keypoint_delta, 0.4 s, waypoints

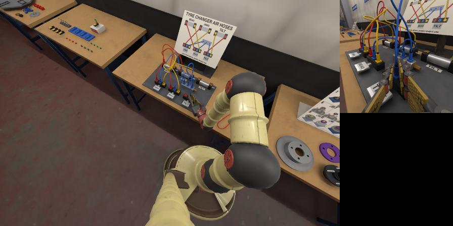R 171 778 503, -29 20 94, 95 -3 30, 12. Base. Camera 855, 0 91 42, 100 0 0

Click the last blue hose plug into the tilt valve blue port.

R500500500484501495513501504 B500500500
